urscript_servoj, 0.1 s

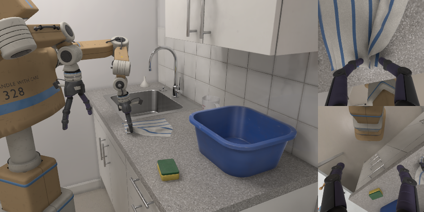R joints 115 -16 -90 87 -84 24 105, 281 38 197, 0 0 -100, 0 100 0, 126, tips 0 -74 146, 0 74 147. L joints 97 56 -117 123 -71 -17 -80, 325 364 25, 13 8 -99, 57 -82 1, 36, tips 0 27 146, 0 -26 147. Torso joints 588. Camera 892 -703 567, -34 88 -34, 93 36 -1
servoj([2.0125, -0.2852, -1.5677, 1.5271, -1.4628, 0.4190, 1.8350]) # right
rq_move(0) # right
set_thumb([0.000, -0.074, 0.146]) # right
set_index([0.000, 0.074, 0.147]) # right
servoj([1.6980, 0.9694, -2.0418, 2.1495, -1.2416, -0.2940, -1.3938]) # left
rq_move(182) # left
set_thumb([0.000, 0.027, 0.146]) # left
set_index([0.000, -0.026, 0.147]) # left
set_torso([0.588])

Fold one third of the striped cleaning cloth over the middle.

servoj([1.7073, 0.9726, -2.0386, 2.1593, -1.2510, -0.2870, -1.3864]) # left
rq_move(181) # left
set_index([0.000, -0.027, 0.146]) # left
